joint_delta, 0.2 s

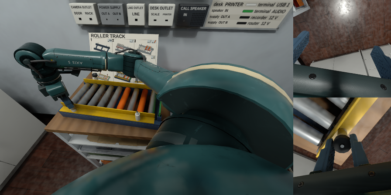R joints 78 27 -70 82 -103 103 157, 528 -139 104, 0 0 -100, -96 27 0, 28. L joints -25 132 30 98 127 -84 25, 433 340 257, 0 0 -100, 0 100 0, 110. Torso joints 323. Base. Head -56 45. Camera 75 -67 453, 40 -58 -71, -83 -56 0

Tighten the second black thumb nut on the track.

R500499500501500500499489 B500500500 E501500
